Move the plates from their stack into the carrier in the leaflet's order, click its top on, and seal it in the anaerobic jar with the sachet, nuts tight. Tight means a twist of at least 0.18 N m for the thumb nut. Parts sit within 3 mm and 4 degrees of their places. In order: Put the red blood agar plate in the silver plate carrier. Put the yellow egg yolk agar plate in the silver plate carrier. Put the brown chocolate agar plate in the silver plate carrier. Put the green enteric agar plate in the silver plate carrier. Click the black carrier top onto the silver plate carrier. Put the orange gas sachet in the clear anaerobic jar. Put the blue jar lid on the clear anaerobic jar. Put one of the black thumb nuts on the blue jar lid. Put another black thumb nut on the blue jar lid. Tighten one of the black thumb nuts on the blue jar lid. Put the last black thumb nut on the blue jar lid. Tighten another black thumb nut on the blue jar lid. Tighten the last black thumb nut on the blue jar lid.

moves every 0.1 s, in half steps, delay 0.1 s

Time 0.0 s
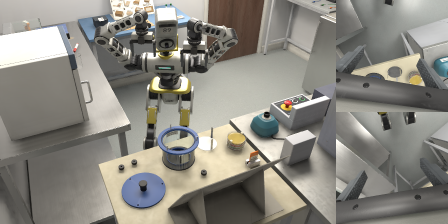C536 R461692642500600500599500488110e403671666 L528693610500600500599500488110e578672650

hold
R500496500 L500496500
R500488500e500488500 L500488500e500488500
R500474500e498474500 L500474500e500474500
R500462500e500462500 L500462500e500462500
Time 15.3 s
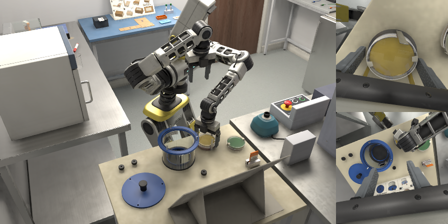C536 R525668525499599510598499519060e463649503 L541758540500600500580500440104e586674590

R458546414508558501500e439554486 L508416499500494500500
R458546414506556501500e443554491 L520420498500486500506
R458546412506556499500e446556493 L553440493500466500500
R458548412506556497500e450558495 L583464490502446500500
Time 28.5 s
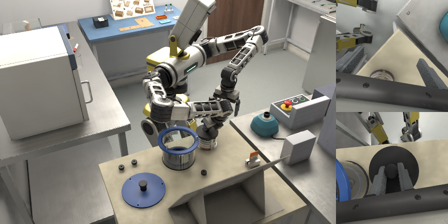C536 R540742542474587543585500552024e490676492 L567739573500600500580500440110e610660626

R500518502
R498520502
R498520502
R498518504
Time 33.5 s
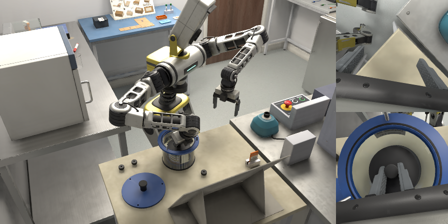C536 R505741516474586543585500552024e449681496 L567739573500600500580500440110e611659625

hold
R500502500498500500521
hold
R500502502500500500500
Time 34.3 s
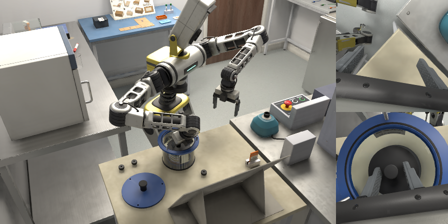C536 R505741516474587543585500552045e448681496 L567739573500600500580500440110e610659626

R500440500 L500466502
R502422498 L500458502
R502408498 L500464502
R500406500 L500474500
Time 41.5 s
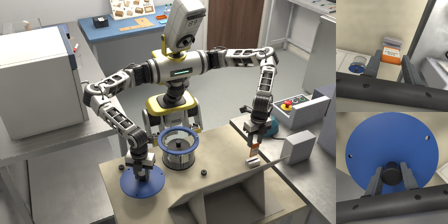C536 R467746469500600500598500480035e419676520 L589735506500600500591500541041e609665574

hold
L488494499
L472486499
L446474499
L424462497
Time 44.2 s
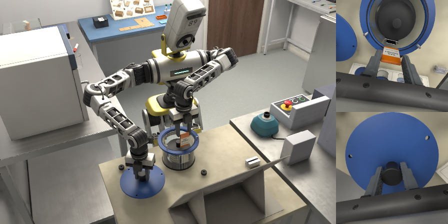C536 R467746469500600500598500480035e419675520 L511715502500600499591501541041e562655556

L504542518479500512500
L503546514481500512500
L501540510487500509500
L500528504493500505500e510498503
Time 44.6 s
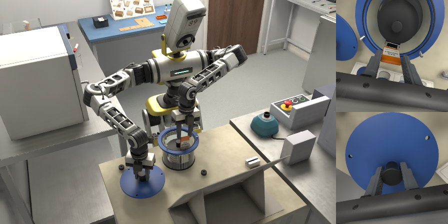C536 R467746469500600500598500480035e419675520 L512724505491598485591514540041e572654558

L500516496
L503506492498500500500
L505508492
L504510496
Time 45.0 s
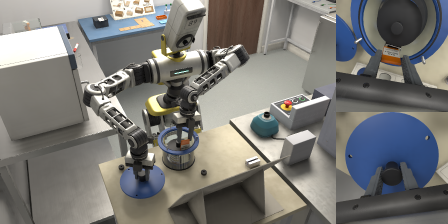C536 R467746469500600500598500480035e419675520 L512727505490598483591516539041e572654558

L504510500
L506506505
L504508502506500497500
L498512498511500493500
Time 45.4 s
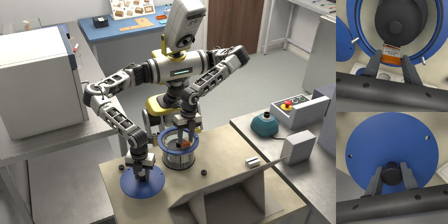C536 R467746469500600500598500480035e419675520 L513729505490598483591516539041e572655557

L498512498509500495500
hold
hold
hold
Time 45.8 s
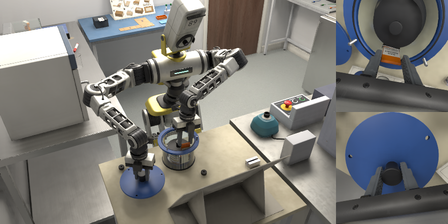C536 R467746469500600500598500480035e419675520 L513731504492599487591512540041e570657556

L496508498509500489500
L491516493516500479500
L490524495513500485500
L496528500506500497500
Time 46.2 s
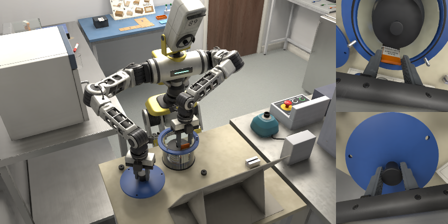C536 R467746469500600500598500480035e419675520 L511733503501600495592501540041e562661553

L500526500504500500500
L500522498504500502504
hold
hold
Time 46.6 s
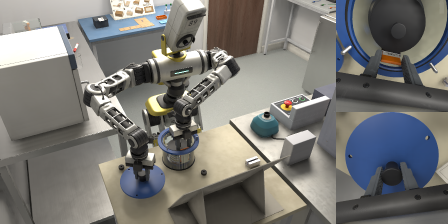C536 R467746469500600500598500480035e419675520 L511738503500600498591500540045e562665552

hold
hold
L500486500
R500496500 L500468500
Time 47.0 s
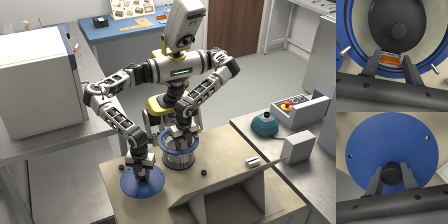C536 R467746469500600500598500480035e419675520 L511738503500600498591501540045e562664552

R500484500 L500442500e495470512
R500468500500504500500 L504426500500494500500
R500440502500508500500e499472508 L533434495502474500500
R502416502500512500500 L566456486502456500500
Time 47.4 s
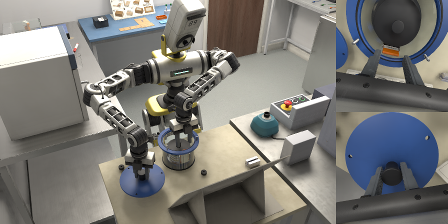C536 R467741469500600500597500478035e419673521 L512725503500600498590501544045e563658555

R513406513500516500500 L590482480502448500500
R525410528500518500500 L601504477502448500500e555494509
R544428548500518500500 L603522475500448500500e554502507
R558452564500518500500 L599534477500448500500e548510504
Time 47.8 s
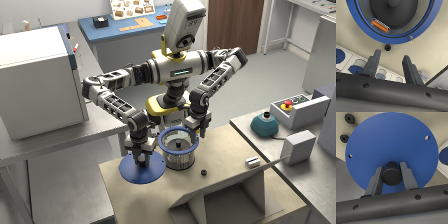C536 R470722473500600500594500466035e419665524 L532722498500600499567500574045e574656557

R565478574500518502500 L595544477500448500500e544520502
R567492581500516500500 L593546476500450500500e540526502
R569498583500516498500 L590550478500452502500e540536500
R567498582500516498500 L584546482500456502500e540540500
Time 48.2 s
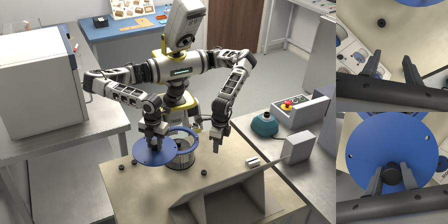C536 R484718490500600499589500454035e422660524 L552732494500600500534500594045e583662558

R567496584502514500500 L562536486500466500500e528530499
R567498582502514500500 L537522491500478500500
R563500578500514500500 L514510495
R556502567500512498500
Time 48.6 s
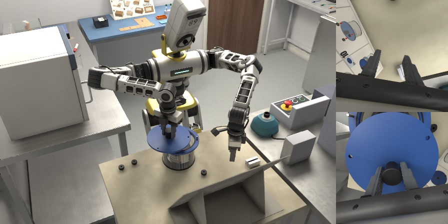C536 R499718508500600499583500444035e430655523 L564739491499600500512500599045e587667557

R538510546500508498500
R520518522
R505514507502502500500
hold
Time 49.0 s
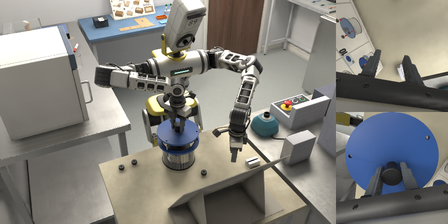C536 R506721516500600499580499440035e435654521 L564739491499600500512500599045e587667557

R500498500
hold
hold
R500506496
R501514494
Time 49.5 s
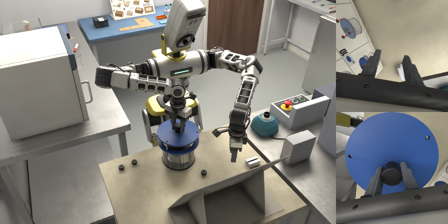C536 R506722516500600500580500440035e435655521 L564739491499600500513500599045e587667557

R500518496
R500520498e502502500
R500522500
R500522500
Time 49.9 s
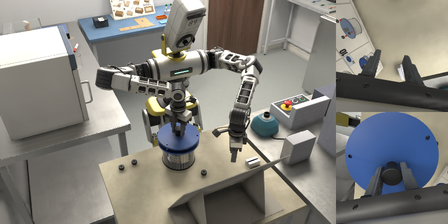C536 R506726515500600500580500440035e435656521 L564739491499600500513500599045e587667557

R500522500
R498518500
R498510500
hold
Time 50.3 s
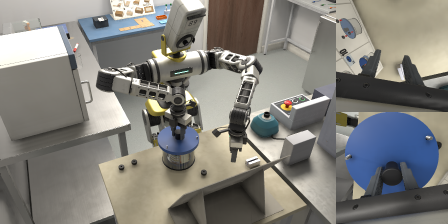C536 R506730515500600500580500440035e436657520 L564739491499600500513500599045e587667557

hold
R500502500500500500525
hold
hold
hold
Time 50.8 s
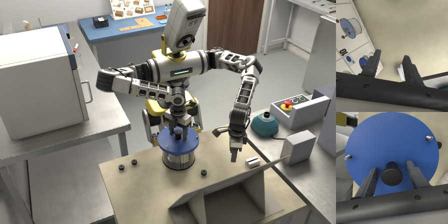C536 R505731515500600500580500440060e436658520 L564739491499600500513500599045e587667557

R500492500 L494502499500500500505
R502476500 L482504500500500504500
R494454499 L460508500501500512500
R482434498500498500500 L438514500504500520500
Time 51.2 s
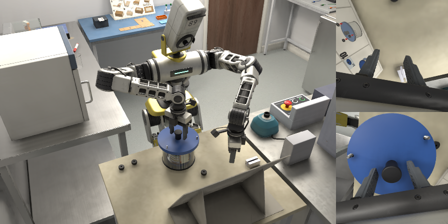C536 R505725515500600500580500440060e435656521 L560740491495600500513501599050e587668557

R456430494500496500490e453480528 L418520498504500526500
R423440489500494500500e424494535 L406524495503500528500
R399454487500494500500e408512542 L406526495503500528500
R391462486500492500500 L412530496504500526500
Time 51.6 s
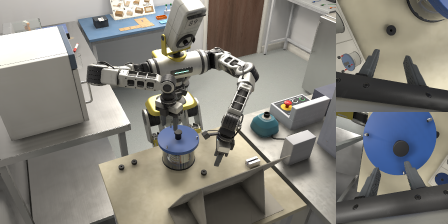C536 R491712513501600499582499443050e420655528 L541745490475597503513500599050e582676553

R399492489500492502500 L438528498502500520500
R415538490500492502500 L468524499501500512500
R427576489502492502500 L490518499
R435590490502492502500
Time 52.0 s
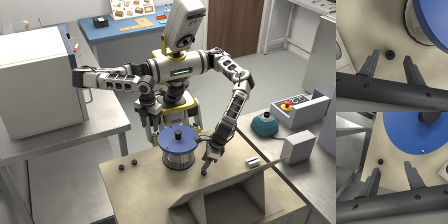C536 R471718510501600500586499448050e403666535 L532750490466594504512500599050e580682552

R439594490500494502500e457552528
R443594489498494500500e461548531 Le496494500
R447592491500492500500e465554529
R448590495500492500500e471554527
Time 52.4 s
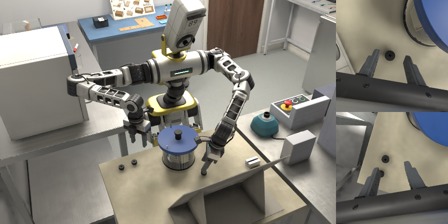C536 R459738508501600500588499453050e395678541 L532750490466594504513501599050e579681552

R460578496
R478556498 L500500500
R494532501
R500512500500498502500
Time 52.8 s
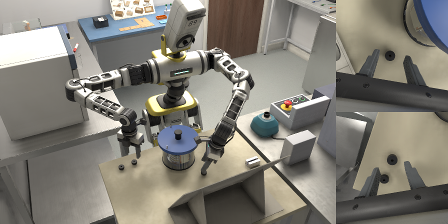C536 R453751508501600500589499455050e392683544 L532750490466594504513500599050e579681552

R500502500
R500500500500500500500
hold
R500506500 L500506500
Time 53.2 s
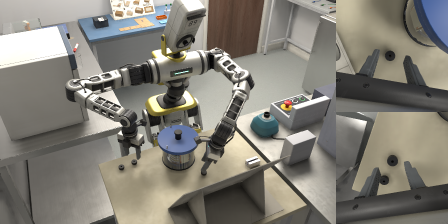C536 R453752508500600500589500455050e392683544 L532750490466594504513500599050e579681552

R502516500500502500500 L502518500
R504530498 L502532498
R502542496e503512490 L502544498
R500546498e505516490 L500546498
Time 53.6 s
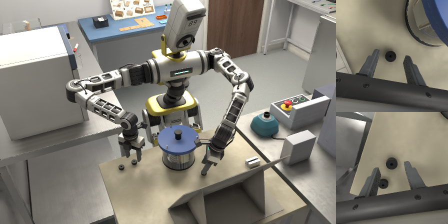C536 R454758507500600500589500455050e393685542 L532756490466594504512500599050e579685551

R502536500 L500538500
R504520500 L500524500
R502508500 L502510500
L500502500
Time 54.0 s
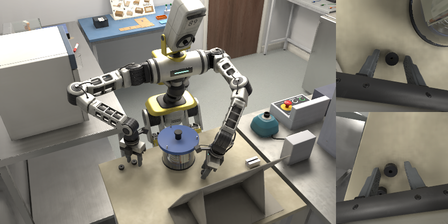C536 R454763507500600500589500454050e394686541 L533762490466594504513500599050e578689551

hold
R500500500500500500472 L500500500500500500471
hold
hold
R500500500500500500494
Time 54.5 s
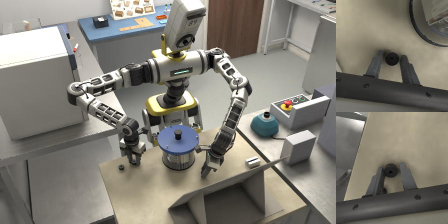C536 R454763507500600500589500454025e394686541 L533762489466594504513500599025e578689551

R500494500 L500492500
R498482500 L500482500500500500495
R498460500 L500462500
R498438500 L502440500
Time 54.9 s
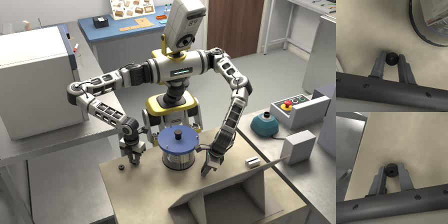C536 R454760507500600500589500454025e393686542 L533760489466594504513500599025e579686551

R500436502 L504434500
R500452500 L502450500e502468504
R500472500 L498472500
L498488500
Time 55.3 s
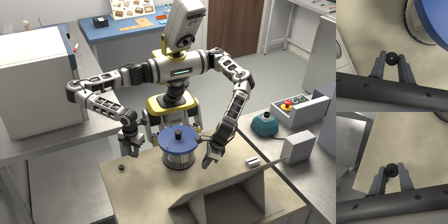C536 R454749507500600499589500454025e392685544 L533748489466594504512501599025e579680552

R500496500
hold
hold
R510490505500488500500
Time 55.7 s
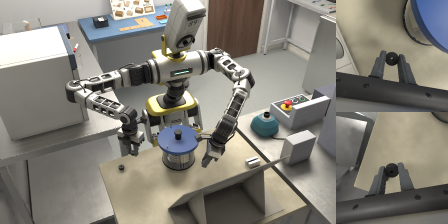C536 R454748507500600500589500454025e392685544 L533747489466594504513500599025e580680552

R521476512500472500500e507484491
R540454524500448500500
R555436533500426500500
R563426536500414500500
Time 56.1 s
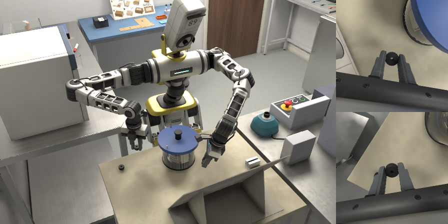C536 R462739512500600499599500489025e395680540 L533747489466594504513500599025e579679552

R565422536500410500500
R568422542500408500500e546448462
R570426547502408500500e552442463
R576440549502408500500e562446462
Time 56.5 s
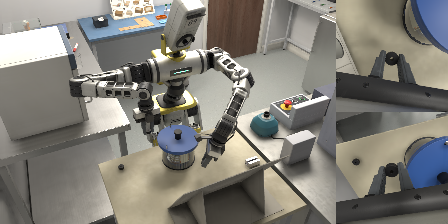C536 R476722521500600499584500555025e405670532 L533747489466594504513500599025e579679552

R582458550500408500500e572454458
R584478550500410500500e580462457
R580492548502420500500e582472461
R555510533502446498500e559490471
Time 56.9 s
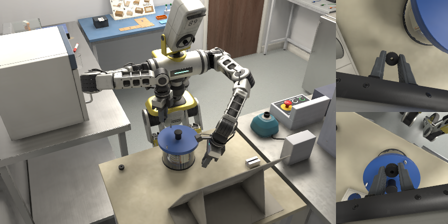C536 R493716532500600500533500594025e422661523 L533747489466594504513500599025e579680552

R529522517500472498500e530502483
R509518507500490498500
hold
R500500500500500500500
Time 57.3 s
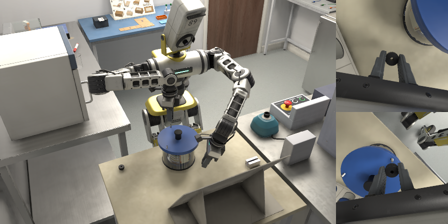C536 R497719534501600500520500598025e426662521 L533747489466594504513500599025e579679552

hold
R500502498500498500500
R500508498500490500500
R500514498500480500500
R500522500500474500500
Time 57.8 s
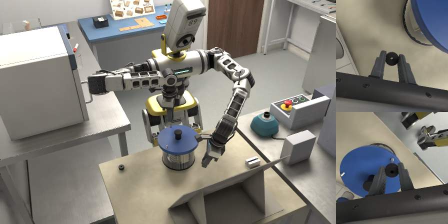C536 R497720534500600500515500599025e426663520 L533747489466594504513500599025e579679552

R502528500500474500500
R500530498500482500500
R500530498
R500528500
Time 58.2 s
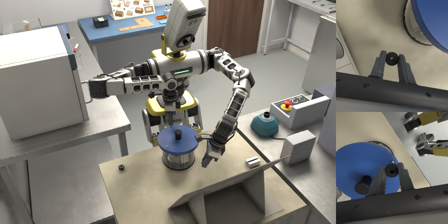C536 R497726534500600500499500600025e427667519 L533747489466594504513500599025e579679552

R502524502500508500500
R500522502500550502500e506498501
R498514498500596502500e504488504
R500500498500616500500e499482506
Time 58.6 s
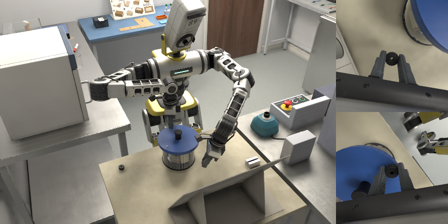C536 R497730534500600500524500597024e428666519 L533747489466594504513500599025e579680552

R500500498500620500500e502482504
R500500498500620500500e501482506
R500500498498620500500e501482506
R500500498498620500500e501482506
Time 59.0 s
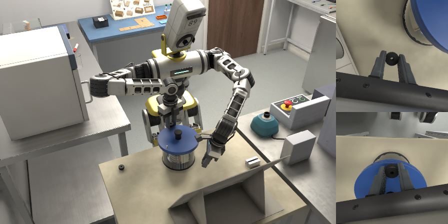C536 R497730534500600500590500543024e428662520 L533747490466594504513500599025e579680552

R502500500500620500500e501482506
R502500500500620498500e501482508
R502500498500620498500e501482508
R502500498500620500500e503480508
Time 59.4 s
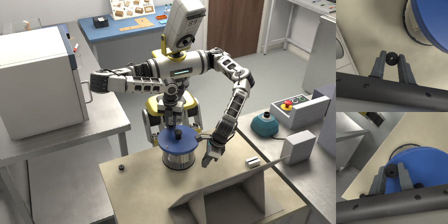C536 R497730535500600500590500457024e428658522 L533747490466594504513500599025e579679552

R502500498498620500500e505478509
R502500498498620500500e505478509
R502500498498620500500e507476511
R502500498498620500500e507476511
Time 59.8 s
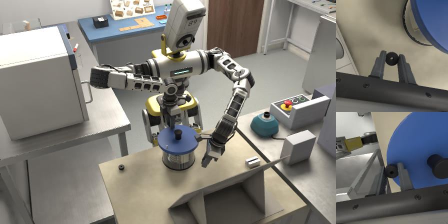C536 R497730535500600500523500403024e429654524 L533747490466594504513500599025e579680552

R502500498498620500500e507474513
R502500496498620500500e509472513
R502500496500620500500e509472515
R502500496498620500500e511470515
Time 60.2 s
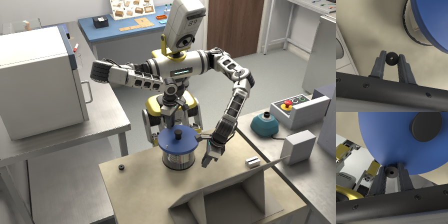C536 R497730535500600500439500421024e431648527 L533747490466594504513500599025e579680552

R500500496498620500500e510470517
R501500494498620500500e512470519
R501500494498620500500e509480513
R501498494498620500500e505488507
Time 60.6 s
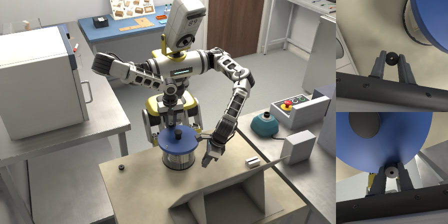C536 R497730535500600500400500498024e433643530 L533747490466594504513501599025e579680552

R500498496500620500500e502498500
R502500496500620500500e504494504
R502500496498612500500
R502500496500572500500
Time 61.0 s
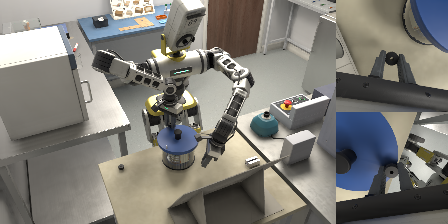C536 R497730534500600500435500576024e434641531 L533747490466594504513500599025e579680552

hold
hold
hold
R500500498498500500514
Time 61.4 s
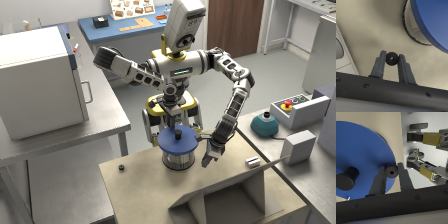C536 R497730534500600501453499588024e434640532 L533747490466594504513501599025e579680552

R500500498498500500512
R500500500
hold
R500500500502472500500
